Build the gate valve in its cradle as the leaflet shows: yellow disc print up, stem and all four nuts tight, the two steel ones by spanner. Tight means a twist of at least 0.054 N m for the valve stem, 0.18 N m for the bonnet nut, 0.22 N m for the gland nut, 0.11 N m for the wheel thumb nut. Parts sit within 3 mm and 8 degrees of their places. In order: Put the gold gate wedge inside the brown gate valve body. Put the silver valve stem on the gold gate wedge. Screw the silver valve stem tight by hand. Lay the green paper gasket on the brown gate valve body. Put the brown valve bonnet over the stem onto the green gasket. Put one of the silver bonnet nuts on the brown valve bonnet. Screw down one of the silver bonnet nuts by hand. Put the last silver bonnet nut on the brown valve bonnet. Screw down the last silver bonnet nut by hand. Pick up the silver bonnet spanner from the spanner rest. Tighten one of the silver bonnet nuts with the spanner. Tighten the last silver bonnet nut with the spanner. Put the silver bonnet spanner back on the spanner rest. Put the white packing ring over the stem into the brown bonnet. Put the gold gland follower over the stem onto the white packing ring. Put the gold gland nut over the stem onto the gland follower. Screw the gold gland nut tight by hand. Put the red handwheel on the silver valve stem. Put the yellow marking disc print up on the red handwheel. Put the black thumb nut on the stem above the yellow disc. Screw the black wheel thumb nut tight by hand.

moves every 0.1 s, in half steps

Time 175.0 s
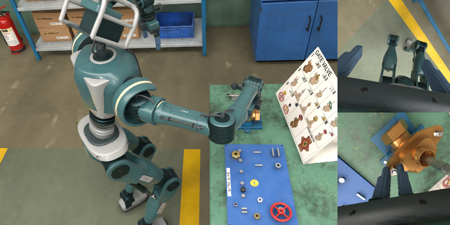C547 R564778503502598518559484579013e527710428 L461730582500600500554500416110e411694635

R500500500503606520500
R500500500503606520500e500496500
R500500498503606520500
R500502498503606520500
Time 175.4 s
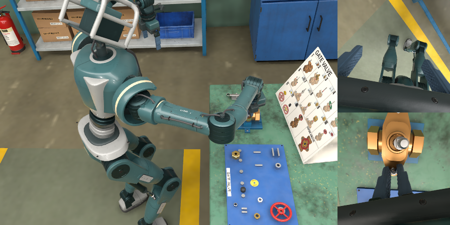C547 R564778503502598519599496513013e527709428 L461730582500600500554500416110e411693635

R500502498503606520500e500492502
R500502498501606522500
R500502498501606522500
R498502498501604522500
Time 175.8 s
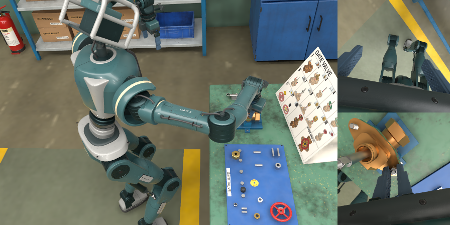C547 R565778503502598519578510439013e527708428 L461730582500600500554500416110e411694635

R498502498503604520500
R498502498503606522500
R498502500503606522500e500492502
R498502500503606522500
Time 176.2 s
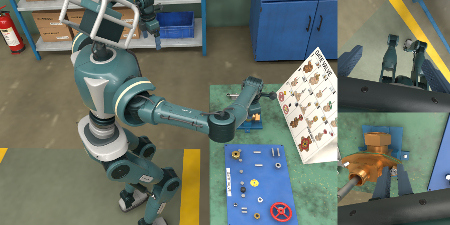C547 R565778503502598519510519402013e526708428 L461730582500600500554500416110e411694635

R498502500503606522500
R498502500503606522500
R500502500503606522500
R500502498503604522500e500496500
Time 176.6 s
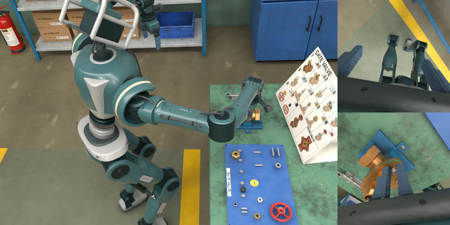C547 R565778502502598519435516426013e526708428 L461730582500600500554500416110e411694635

R500502500501604522500
R500500500501606520500
R500500500501606520500e500494502
R500502502503598518500
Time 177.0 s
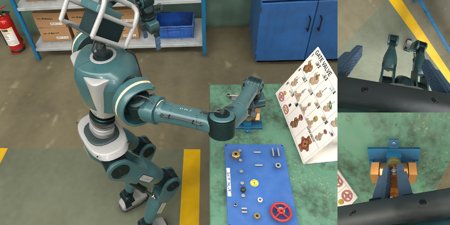C547 R565778502502598519400503494013e527706429 L461730582500600500554500416110e411694635

R500500502502562512500
hold
R500500502500504502500
hold
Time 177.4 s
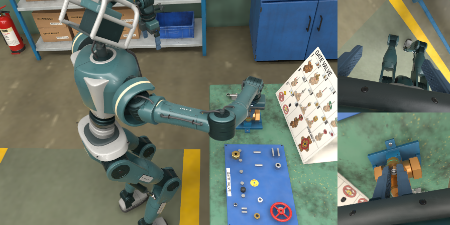C547 R564779502502598519401499513012e527706429 L461730582500600500554500416110e411694635

hold
R500500502500500500514
R500500502502500500511
hold
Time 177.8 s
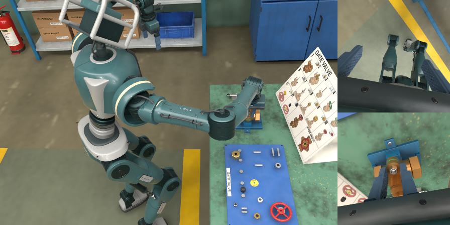C547 R564779502502598519401499513023e527706429 L461730582500600500554500416110e411694635

R500500498500500500500
hold
R500500500
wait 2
R498486494500494500500
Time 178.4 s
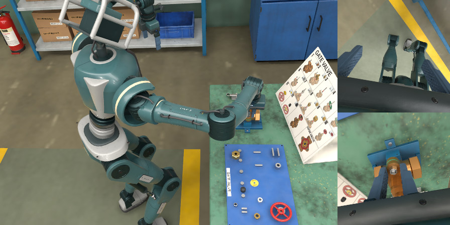C547 R564778502502598519401499512023e527706429 L461730582500600500554500416110e411694635

R495476484500488500500
R487486458500480500500
R480504431500472500500
R477514415500466500500
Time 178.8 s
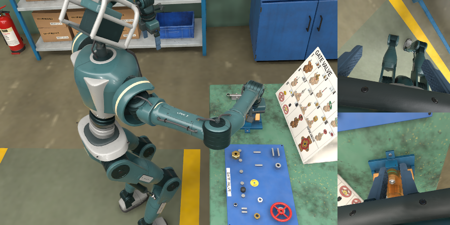C547 R561776491499598519400500495023e522707421 L461730582500600500554500416110e411694635

R477514413500464500500
R477514411498464500500
R477514411500464500500
R479514411500464500500
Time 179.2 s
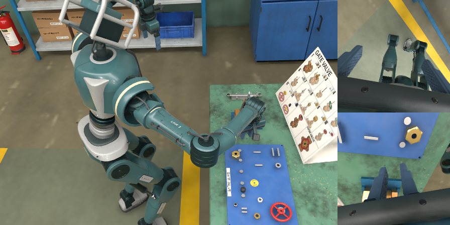C547 R557780472494598519405500469023e512712408 L461730582500600500554500416110e411694635

R479512413500464500500
R479512415498464500500
R477514415498464500500
R477514415500466500500
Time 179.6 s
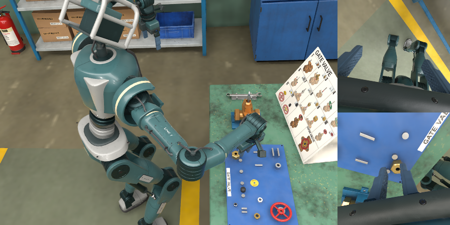C547 R552782453489598516417500444023e501716400 L461730582500600500554500416110e411694635

R477514413500466500500
R477512413500464500500e449522476
R477512413498464500500e455520480
R477512413498464500500e453520482
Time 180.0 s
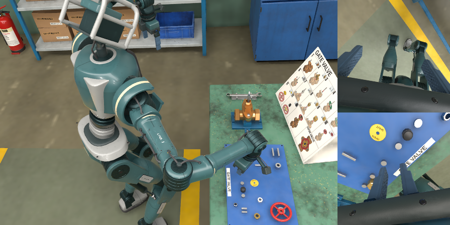C547 R547785434486598512434500425023e490720394 L461730582500600500554500416110e411694635

R477510411500464500500
R479512411500464500500
R477514411500464500500
R477518419500466500500
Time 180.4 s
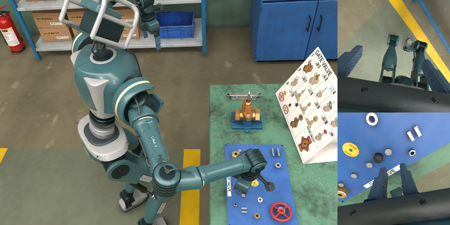C547 R543788415483598509456501410023e481722391 L461730582500600500554500416110e411694635

R480522433498472500500
R487528460498482500500
R492532486e498506500
R496520498
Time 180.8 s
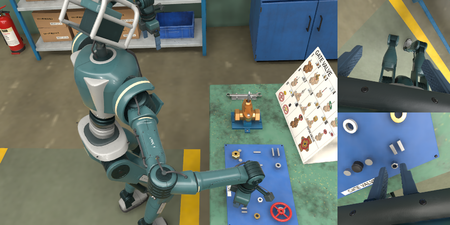C547 R540794408482598506467500406023e478723390 L461730582500600500554500416110e411694635

hold
hold
R498510500
R496520498
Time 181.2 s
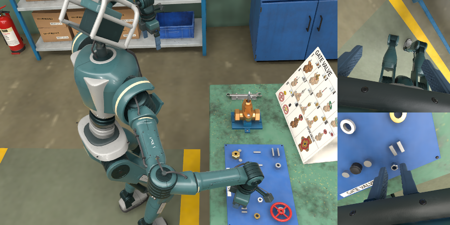C547 R540795407482598506467500406023e478723390 L461730582500600500554500416110e411694635

R494522498
R496518500
R498510502
hold
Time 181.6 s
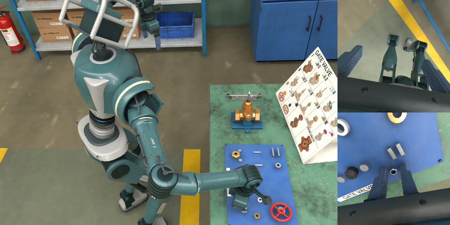C547 R539798407482598506467500406023e478723390 L461730582500600500554500416110e411694635

hold
R500500500500500500476
hold
hold
hold
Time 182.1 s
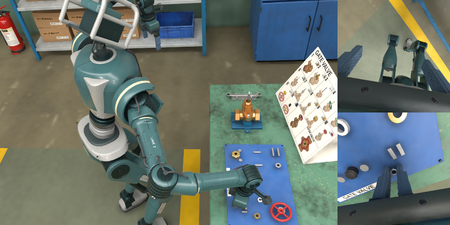C547 R539798407482598506467500406012e478723390 L461730582500600500554500416110e411694635

hold
hold
R500498500
R500486500
R498474500
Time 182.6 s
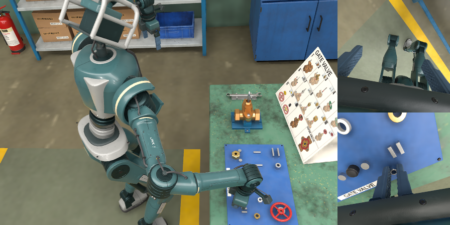C547 R539797408482598506467500406012e478723390 L461730582500600500554500416110e411694635

R500472500
R500476498
hold
R500496500
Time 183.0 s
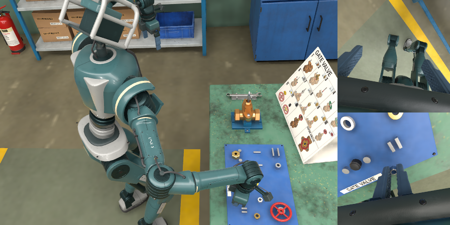C547 R539792407482598506467500406012e476722389 L461730582500600500554500416110e411694635

hold
hold
R502484506500494500500e498504500
R505468516500488500500e504506502
R511464542500478500500
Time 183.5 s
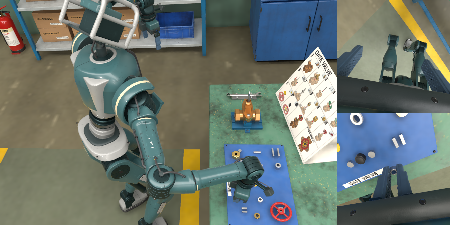C547 R540788410482598505472500404012e477723390 L461730582500600500554500416110e411693635

R518466567500468500500
R519468581500464502500
R519468583500464500500
R517468583500462500500
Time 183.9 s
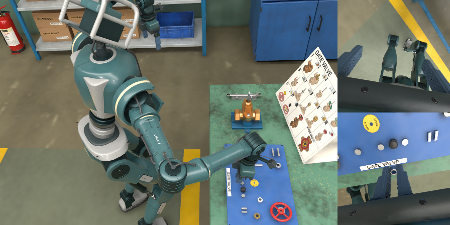C547 R544781427481598500499500400012e486720392 L461730582500600500554500416110e411693635

R517470583500462500500
R519468583502464500500
R519466583502464502500
R519464583500464500500
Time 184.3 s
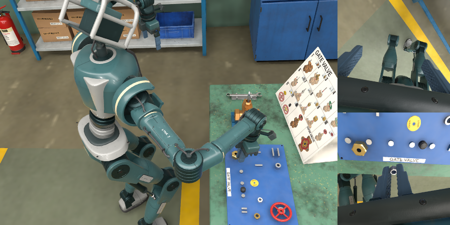C547 R547774446481598495527500404012e499716398 L461730582500600500554500416110e411693635

R521464583500464500500
R521466583500462500500
R523466583500462500500
R521466583502464500500
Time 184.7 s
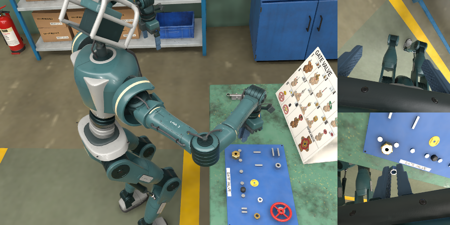C547 R552766464484598490553500415012e512711409 L461730582500600500554500416110e411693635

R519468581500464500500e552468560
R519468583500464500500
R521466583500464500500
R521468583502464500500
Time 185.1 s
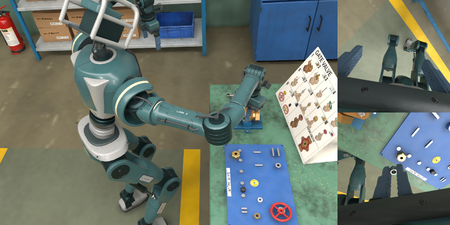C547 R556759482487598485574500433012e523704423 L461730582500600500554500416110e411694635

R521470583502464500500
R521470583500462500500
R521468583500462498500
R521466585500464498500
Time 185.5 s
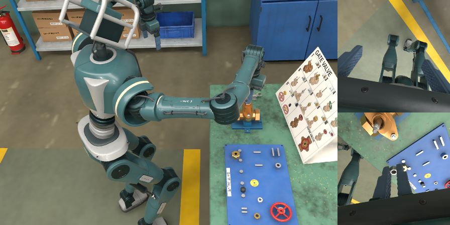C547 R560752500491598482590500456012e530699440 L461730582500600500554500416110e411694635

R521468585500464500500
R521476581500464500500
R521482573502468500500
R516490553502476500500
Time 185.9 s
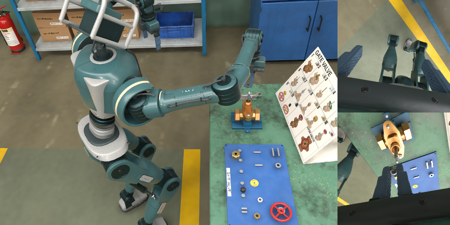C547 R564747517495598481598501479012e533696458 L461730582500600500554500416110e411694635

R509496536500484498500
R507502530500488498500
R507512530500488500500
R505540528500490500500
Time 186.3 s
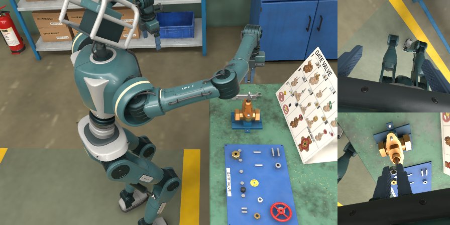C547 R565749524498598480599500489012e534697466 L461730582500600500554500416110e411694635

R505568522500492500500e505522522
R504582510502494500500
R502584502
R502576500
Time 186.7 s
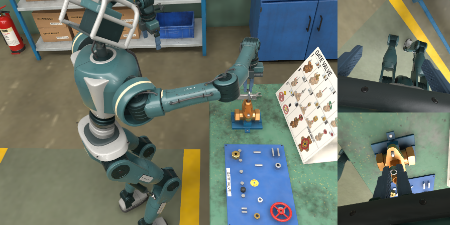C547 R566764526498598481600500493012e535703469 L461730582500600500554500416110e411694635

R500562502
R500542502
R500526502
hold
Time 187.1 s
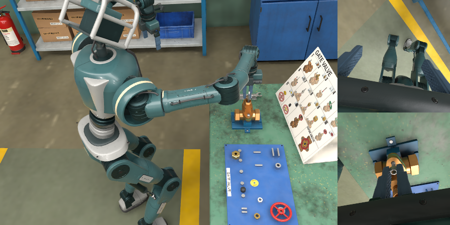C547 R566775526498598481600500493012e535708469 L461730582500600500554500416110e411694635

R500502500
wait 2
R500500500
hold
R500502500
R500504500
R502506500
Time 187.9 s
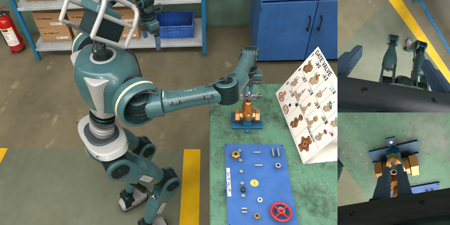C547 R566775526498598481600500492012e535708469 L461730582500600500554500416110e411694635

hold
R500504500
R500504500
hold
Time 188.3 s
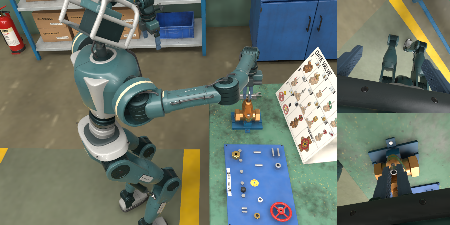C547 R566776526498598481600500493012e535709470 L461730582500600500554500416110e411694635

hold
hold
R498504500
R498506500
R500506500
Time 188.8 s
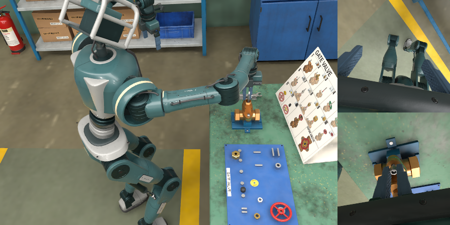C547 R566777526498598481600500493012e535709470 L461730582500600500554500416110e411694635

R500506500500508498500
R500504500498544490500
R500500500497582484500
R500500500497600480500
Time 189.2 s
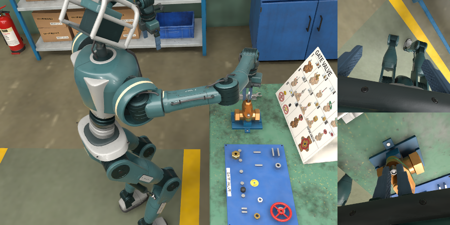C547 R566777526498598481592495462012e535709470 L461730582500600500554500416110e411694635

R500500500497604478500
R500502500497604476500e500490504
R500502500497604476500
R500502500497604478500
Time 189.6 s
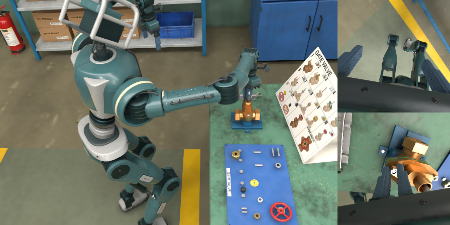C547 R566777526498598482537483409013e535708470 L461730582500600500554500416110e411694635

R500502500497606478500
R500502500495606478500
R500502500495604480500
R500502500497604480500
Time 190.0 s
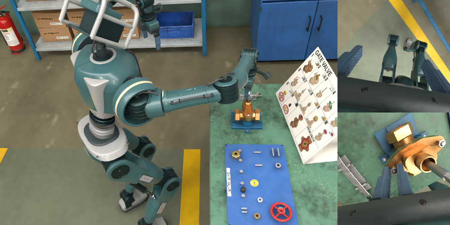C547 R566777526499598481459483410013e535707470 L461730582500600500554500416110e411694635

R500502500497606480500
R500502498497606480500e498490502
R500502498497604480500
R500502498497604480500
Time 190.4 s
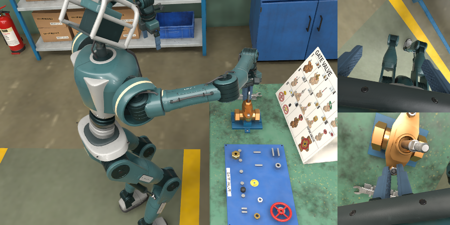C547 R566777526500598481406493466012e535706470 L461730582500600500554500416110e411694635

R500502498497598482500
R500502498500562488500
hold
hold
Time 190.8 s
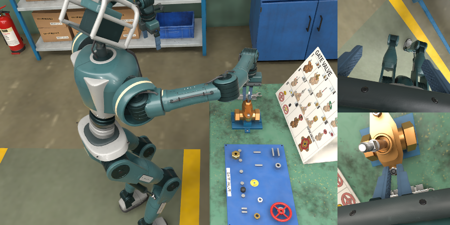C547 R566777526499598481401501512012e535706471 L461730582500600500554500416110e411694635

hold
R500502498500500500514
R500502498500500500507
hold
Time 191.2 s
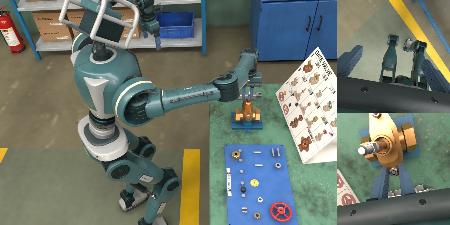C547 R566778525499598481401501513019e535706470 L461730582500600500554500416110e411694635

hold
R500498502500476504500
R500498502501434514500
R500500500501404520500
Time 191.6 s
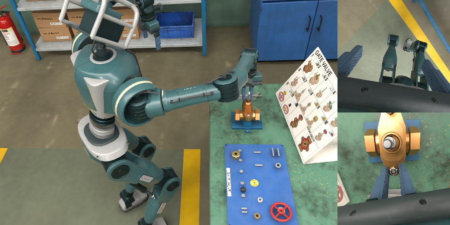C547 R566778526498598481402495481019e535706471 L461730582500600500554500416110e411694635

R500500500501396520500
R500500500503396520500
R498500500503394520500
R500502500501394520500
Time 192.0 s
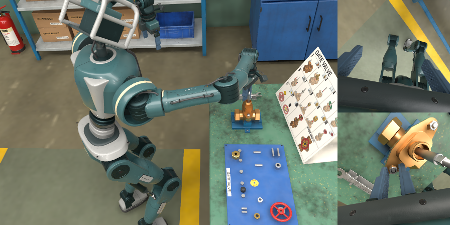C547 R566778526499598481446484417019e535708470 L461730582500600500554500416110e411694635

R502502498501394520500e500500502
R502500498503394520500
R500498498503394520500
R500498500501394520500
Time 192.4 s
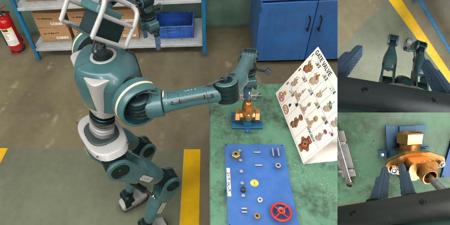C547 R566778526498598481524482404018e535708470 L461730582500600500554500416110e411694635

R502500500501394520500
R504500500501394520500
R504502500503394520500
R504502502503394520500
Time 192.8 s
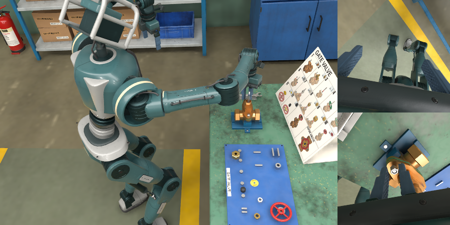C547 R566778526498598481586492450019e535709470 L461730582500600500554500416110e411694635

R500500500501394520500
R500498500501394520500e500496504
R500500500503394522500
R502500500503394522500
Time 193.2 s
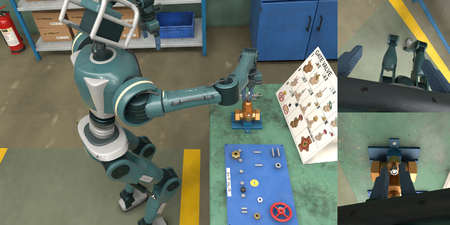C547 R566778526498598481596507526019e535709470 L461730582500600500554500416110e411694635

R500502498501394520500
R500500500501394520500
R498500500503394520500
R500500500503394520500
